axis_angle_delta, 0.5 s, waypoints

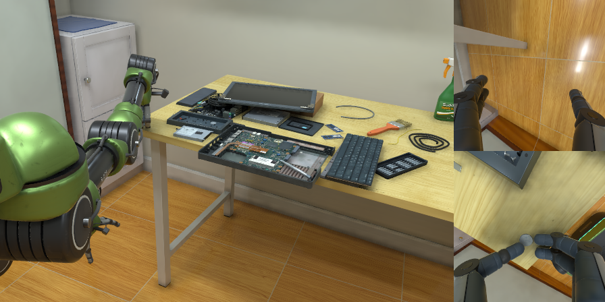R 780 152 752, 5 5 -100, -75 -66 -7, 14, tips 0 -16 129, 12 15 130, -12 15 131. L 604 222 359, 48 0 -88, -88 0 -48, 126, tips 0 75 145, 12 -74 147, -12 -74 147. Camera -245 -687 1314, 80 41 -45, 47 -88 3

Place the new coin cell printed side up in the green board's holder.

right position: 0.1 0.0 -0.3; rotation: -0.32 -0.94 0.10 0.3; gripper: 1.4; thumb: 0.0 0.0 0.0; index: 0.0 0.0 0.0; middle: 0.0 0.0 0.0
left position: 0.0 0.0 0.0; rotation: 0.71 -0.71 0.01 0.1
